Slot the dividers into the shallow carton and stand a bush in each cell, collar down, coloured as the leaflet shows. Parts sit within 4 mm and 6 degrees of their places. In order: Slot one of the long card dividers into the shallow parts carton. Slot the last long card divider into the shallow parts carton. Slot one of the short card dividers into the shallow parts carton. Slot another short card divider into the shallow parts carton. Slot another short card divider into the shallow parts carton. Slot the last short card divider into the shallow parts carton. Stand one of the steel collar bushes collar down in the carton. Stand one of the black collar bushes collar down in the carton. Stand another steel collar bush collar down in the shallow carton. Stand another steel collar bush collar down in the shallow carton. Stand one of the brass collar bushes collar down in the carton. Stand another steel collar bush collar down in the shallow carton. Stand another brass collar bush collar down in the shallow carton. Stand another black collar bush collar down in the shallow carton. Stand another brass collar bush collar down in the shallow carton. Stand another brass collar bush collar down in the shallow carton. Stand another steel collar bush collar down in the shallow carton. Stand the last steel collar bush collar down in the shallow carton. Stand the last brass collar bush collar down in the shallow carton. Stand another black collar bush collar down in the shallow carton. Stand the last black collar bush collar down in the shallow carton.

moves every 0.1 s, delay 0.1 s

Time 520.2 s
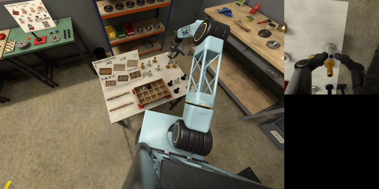C565 R594702467506600502593494536018t500478675i530626656m500519676r470626655e587574366 E513565

R500468500
R500462500
R499461497e503479489
R495466492e502478487
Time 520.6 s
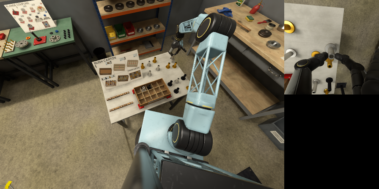C565 R593688467506600503593493536018t500478675i530626656m500519676r470626655e587565362 E513565

R488475482e497472485
R480483473e493468483
R477489467e492468482
R479492467e491471482
